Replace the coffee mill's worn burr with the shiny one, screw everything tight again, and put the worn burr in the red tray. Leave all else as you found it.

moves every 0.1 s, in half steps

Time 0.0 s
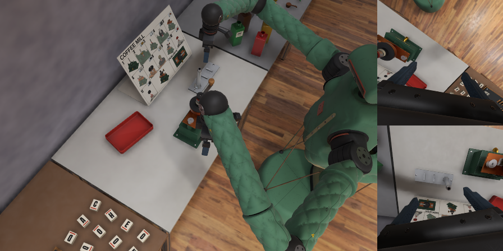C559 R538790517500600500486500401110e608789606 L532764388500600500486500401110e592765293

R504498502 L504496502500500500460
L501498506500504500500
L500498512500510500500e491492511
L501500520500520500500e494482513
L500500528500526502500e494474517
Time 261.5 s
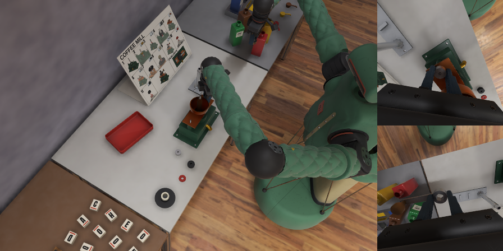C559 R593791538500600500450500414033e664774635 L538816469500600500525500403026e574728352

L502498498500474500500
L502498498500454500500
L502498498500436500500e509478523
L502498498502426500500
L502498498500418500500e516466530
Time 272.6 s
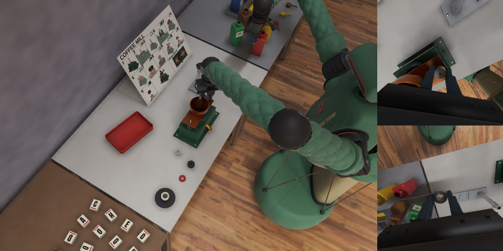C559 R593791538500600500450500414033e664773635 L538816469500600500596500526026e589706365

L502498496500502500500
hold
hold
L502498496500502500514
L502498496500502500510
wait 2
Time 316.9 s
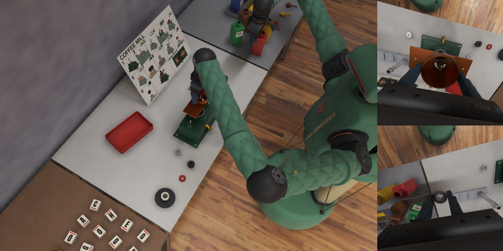C559 R593791538500600500450500414033e664773635 L529787454500600500449500414085e576735336

L502454496
L502458498
L502460498
L502462500
L502468498
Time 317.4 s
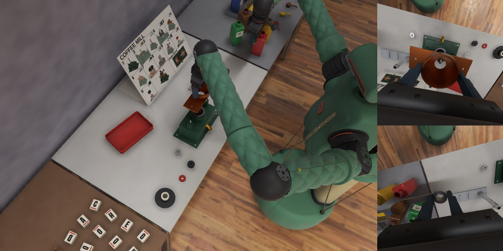C559 R593791538500600500450500414033e664773635 L529777454500600500449500414085e578731337

L502476498e500492514
L502484496
hold
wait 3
L502496498
hold
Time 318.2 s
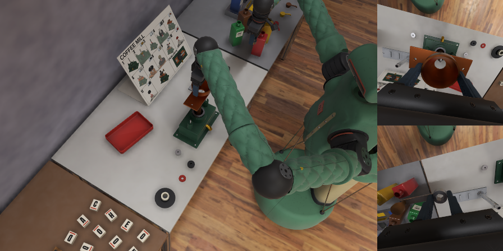C559 R593791538500600500450500414033e664774635 L529774454500600500449500414085e579730337

hold
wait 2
L494496487
L483496476
L472496464
L467496457
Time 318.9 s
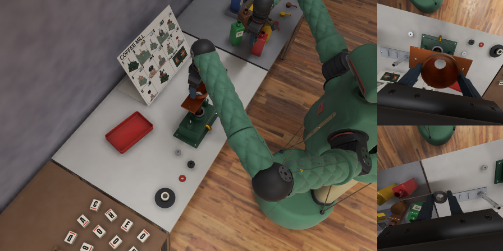C559 R593791538500600500450500414033e664774635 L525774450500600500449500414085e579731335

L460496451e496516487
L456496448
L458494448
L457496446
L457496446e495516491
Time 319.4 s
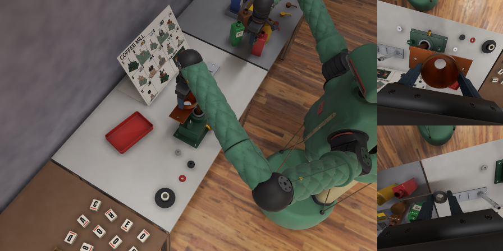C559 R593791538500600500450500414033e664774635 L514774437500600500449501414085e579736329

L457496446
L458496448
L455496446
L457496446e494512497
L458498448
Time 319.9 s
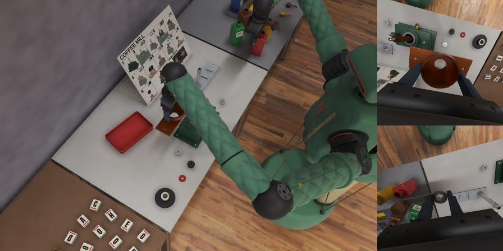C559 R593791538500600500450500414033e664774635 L501774423501600500449501414085e580739325

L460500449
L458504446
L457508446e490516501
L456512448
L460516453
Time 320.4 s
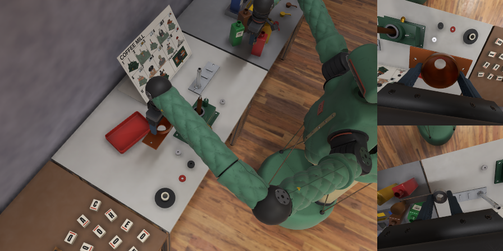C559 R593791538500600500450500414033e664774635 L490776410501600500449501414085e579742322

L460522452
L463530455
L465536455e486524502
L471542460
L476546465
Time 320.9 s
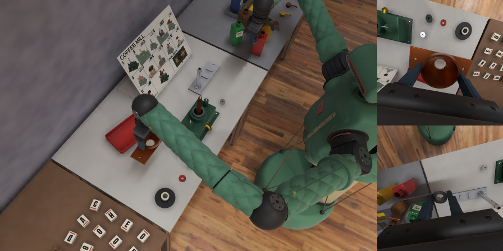C559 R593791538500600500450500414033e664773635 L479785399501600500449501414085e577748319

L480554469
L483554474e486530502
L485558478
L486558480
L488560480e486532502
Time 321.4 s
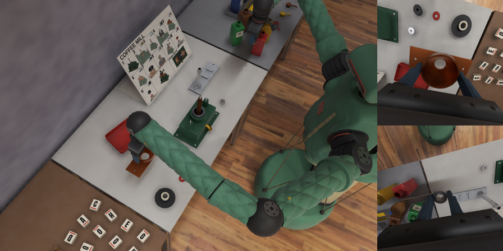C559 R593791538500600500450500414033e664774635 L473803391500600500449501414085e576756316

L490562481
L492560485
L493560489e485532506
L495564491
L497562492
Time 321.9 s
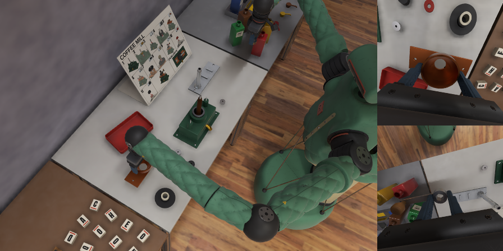C559 R593791538500600500450500414033e664774635 L471819388500600500449501414085e575764314

L499562494e485530508
L501554496
L502540498
L504528499
L504512501
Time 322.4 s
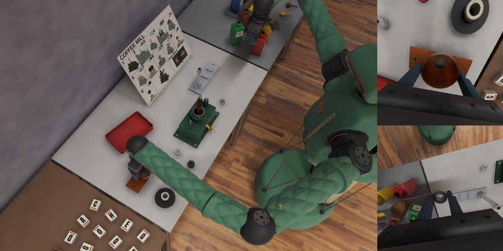C559 R593791538500600500450500414033e664774635 L470834387500600500449501414085e573769313

hold
hold
hold
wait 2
L502498498
L502500498
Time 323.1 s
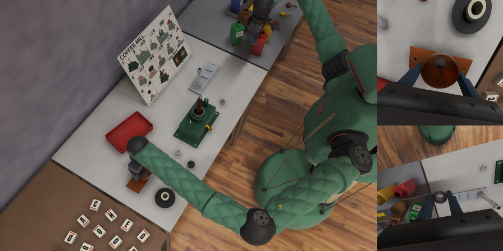C559 R593791538500600500450500414033e664774635 L470836387500600500449500414085e573770313

L502502500
L502502500
L502502500
L502502498
L502502498
